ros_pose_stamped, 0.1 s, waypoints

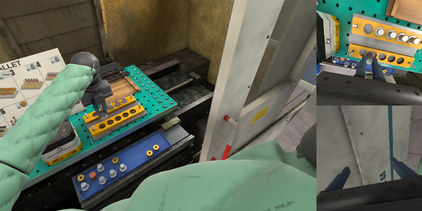R 240 -275 724, 81 8 -58, -57 -10 -81, 110. L 701 334 1046, -1 0 -100, 8 -100 0, 16. Base. Camera 135 370 1568, 64 -32 -70, -49 -87 -4
right_pose: {position: {x: 0.2399, y: -0.2750, z: 0.7245}, orientation: {x: -0.671, y: 0.583, z: -0.315, w: 0.334}}
right_gripper: {position: 0.1100}
left_pose: {position: {x: 0.7015, y: 0.3337, z: 1.0464}, orientation: {x: 0.999, y: 0.042, z: -0.004, w: 0.001}}
left_gripper: {position: 0.0164}
base: {forward: 0.0000, left: 0.0000, turn_left: 0.000}

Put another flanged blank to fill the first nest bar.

right_pose: {position: {x: 0.2400, y: -0.2752, z: 0.7243}, orientation: {x: -0.671, y: 0.582, z: -0.315, w: 0.334}}
left_pose: {position: {x: 0.7544, y: 0.3527, z: 1.0382}, orientation: {x: 0.999, y: 0.040, z: 0.002, w: 0.000}}
left_gripper: {position: 0.0004}
base: {forward: 0.0001, left: -0.0001, turn_left: 0.000}
